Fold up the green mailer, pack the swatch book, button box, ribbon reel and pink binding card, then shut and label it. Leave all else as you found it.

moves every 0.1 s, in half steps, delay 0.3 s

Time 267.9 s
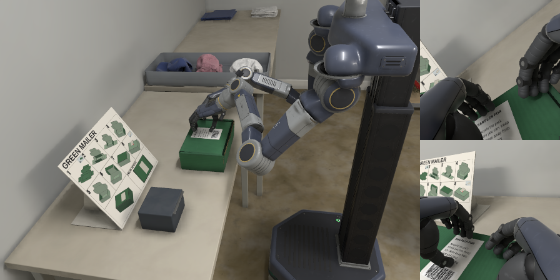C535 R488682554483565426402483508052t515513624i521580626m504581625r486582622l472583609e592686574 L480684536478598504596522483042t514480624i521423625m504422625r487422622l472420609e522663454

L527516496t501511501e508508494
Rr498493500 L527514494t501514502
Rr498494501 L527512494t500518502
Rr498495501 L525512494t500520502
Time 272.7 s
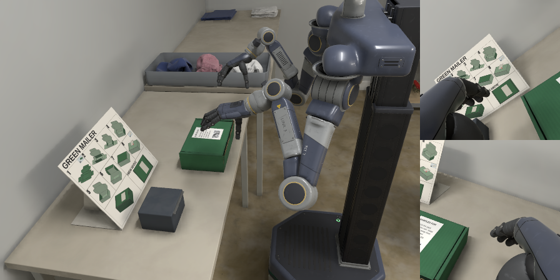C535 R512658576484591461403493522096t515488623i521606624m504606625r487607622l472604602e586680590 L497657486464593506592536483096t515512623i521394624m504394626r488393622l473398604e548670420

L503502499
hold
R502500501
hold
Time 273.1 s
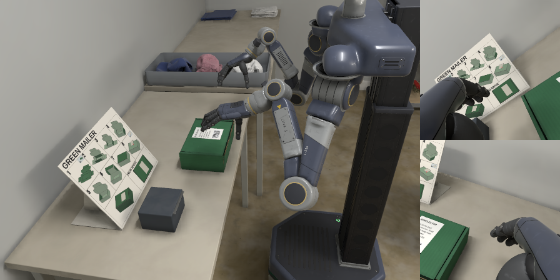C535 R512658576484591461403493522096t515488623i521606624m504606625r487607622l472604602e585680590 L497657486464593506592536483096t515512623i521394624m504394626r488393622l473398603e548670419

hold
hold
hold
Ll499498499
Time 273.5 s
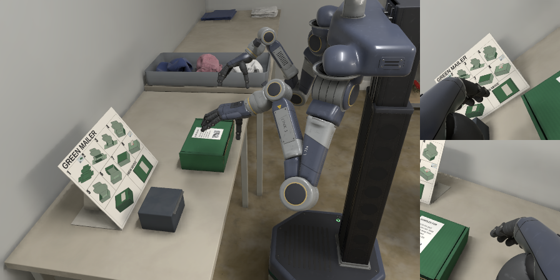C535 R512658576484591461403493522096t515488623i521606624m504606625r487607622l472604602e586680590 L497657486464593506592536483096t515512623i521394624m504394626r488393622l473398603e548670419

hold
hold
hold
hold
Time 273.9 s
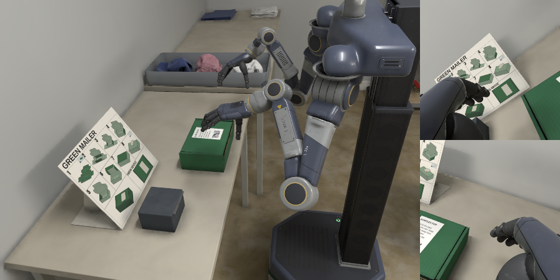C535 R512658576484591461403493522096t515488623i521606624m504606625r487607622l472604602e586680590 L497657486465593506592536483096t515512623i521394624m504394626r488393622l473397603e548670419

done
